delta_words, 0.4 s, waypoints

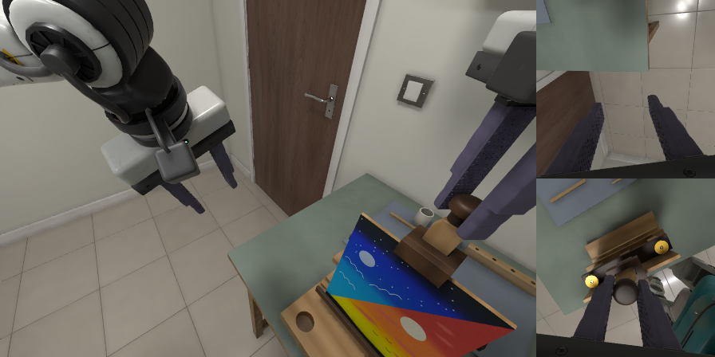R 204 176 153, 0 100 0, -1 0 -100, 29. L -91 256 269, 10 93 35, -76 30 -58, 57. Base. Head 15 40. Camera 1378, 0 64 77, 100 0 0

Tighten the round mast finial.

R right 0 cw 11 open 15 L right 0 B500500500 E500500
